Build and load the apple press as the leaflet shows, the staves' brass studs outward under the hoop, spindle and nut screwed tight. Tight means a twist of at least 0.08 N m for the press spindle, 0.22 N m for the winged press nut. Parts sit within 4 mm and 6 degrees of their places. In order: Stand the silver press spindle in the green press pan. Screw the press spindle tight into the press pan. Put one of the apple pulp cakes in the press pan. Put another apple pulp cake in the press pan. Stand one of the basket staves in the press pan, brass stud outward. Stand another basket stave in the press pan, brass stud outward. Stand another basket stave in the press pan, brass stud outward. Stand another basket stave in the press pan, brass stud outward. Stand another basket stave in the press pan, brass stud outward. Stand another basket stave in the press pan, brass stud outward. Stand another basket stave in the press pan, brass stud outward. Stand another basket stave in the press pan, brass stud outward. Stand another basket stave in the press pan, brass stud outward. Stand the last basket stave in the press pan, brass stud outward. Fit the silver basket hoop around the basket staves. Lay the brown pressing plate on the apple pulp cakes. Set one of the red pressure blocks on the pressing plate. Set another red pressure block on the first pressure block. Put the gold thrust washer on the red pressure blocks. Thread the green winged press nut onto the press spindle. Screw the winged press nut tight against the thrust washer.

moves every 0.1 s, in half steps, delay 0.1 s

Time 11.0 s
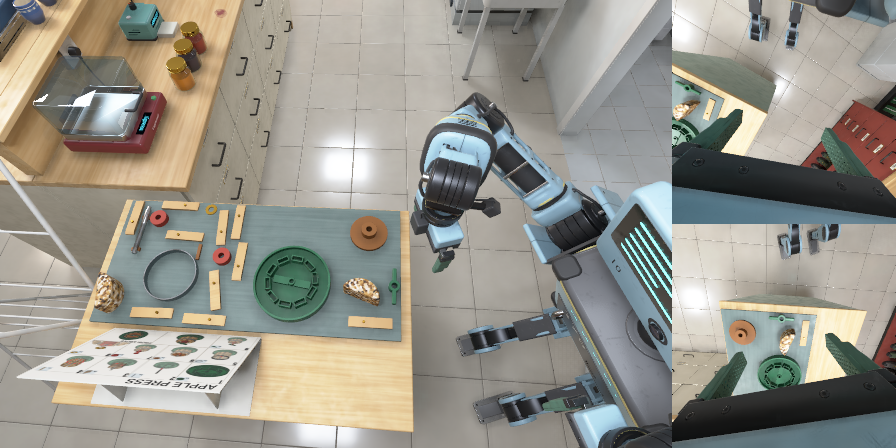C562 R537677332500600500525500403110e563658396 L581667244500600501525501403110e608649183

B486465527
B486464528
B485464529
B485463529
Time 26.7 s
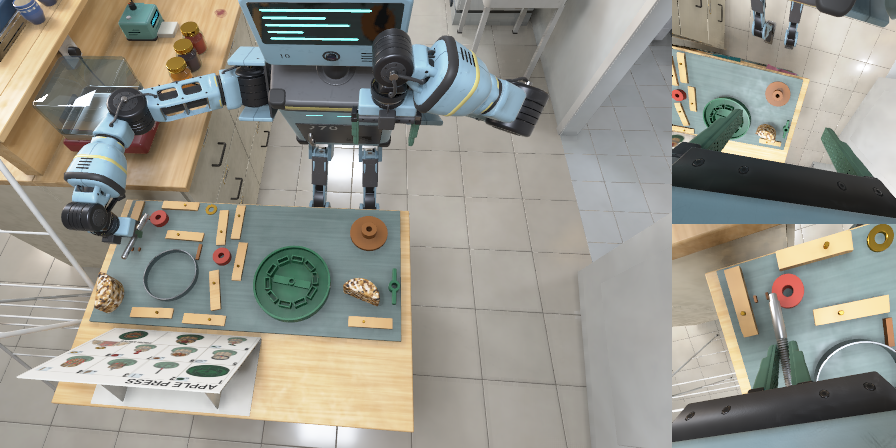C562 R346740363499599513600502491015e352683433 L516667389499600500600501493110e584649393

R597458432463502504500e501480504
R604462439466502504500e504482496
R607466445469502504500e508482491
R609470448470502503500e511486482
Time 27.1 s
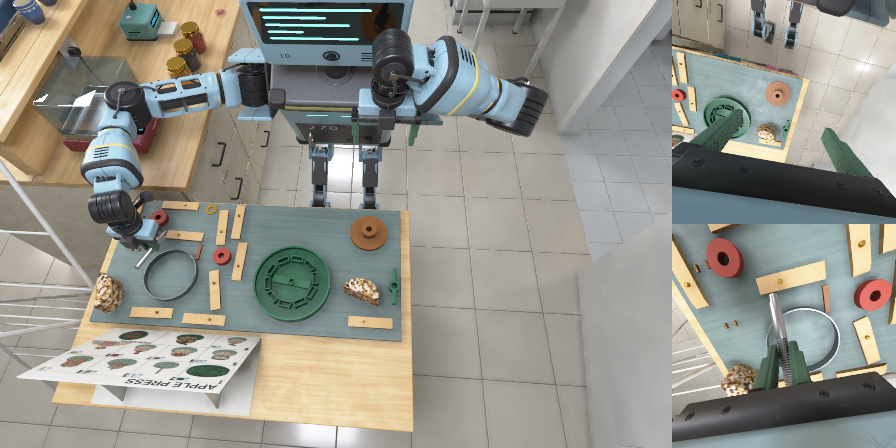C562 R365734351495599491599504489015e353679432 L516667389499600500600501493110e584649393

R611472450472502501500e516482475
R612476454472502501500e520480469
R613476455471502504500e525476465
R614478460471502504500e529480458
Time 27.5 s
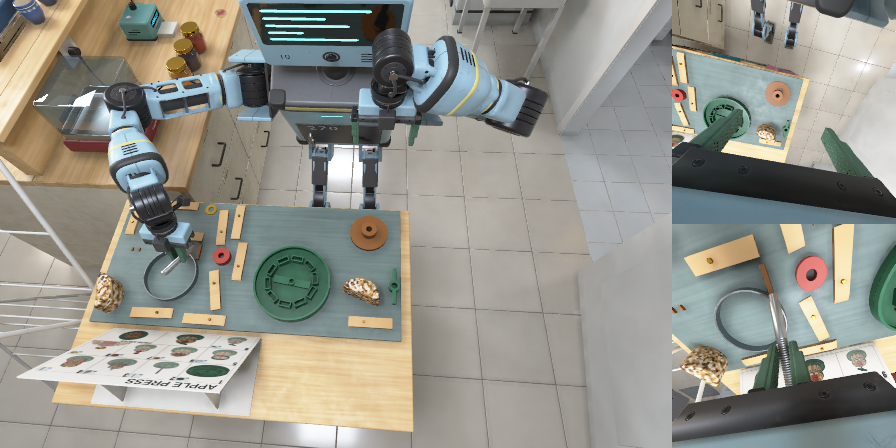C562 R389728341493595470599503487015e357675425 L516667389499600500600501493110e584649393

R615478464472502501500e535476455
R615482467472502501500e539474454
R617484468470502503500
R621488473469502504500
